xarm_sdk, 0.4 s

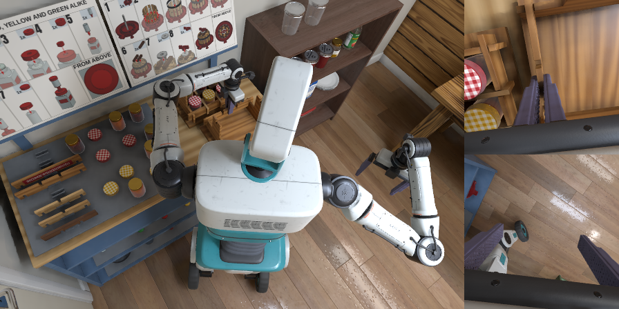R 190 -484 1008, 0 0 -100, -50 -86 0, 128. L 551 75 898, 0 -1 -100, -82 -57 1, 8. Base. Camera -311 116 2054, 48 -5 -88, 4 -100 8
right.set_servo_cartesian([190.4, -484.0, 1008.2, -179.8, 0.0, -30.2])
right.set_gripper_position(850)
left.set_servo_cartesian([550.6, 75.4, 898.3, 179.6, -0.1, -55.5])
left.set_gripper_position(52)
base.move(0.0, 0.0, 0.0)

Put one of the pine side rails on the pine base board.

left.set_servo_cartesian([550.5, 75.3, 889.2, 179.7, -0.1, -55.5])
left.set_gripper_position(3)
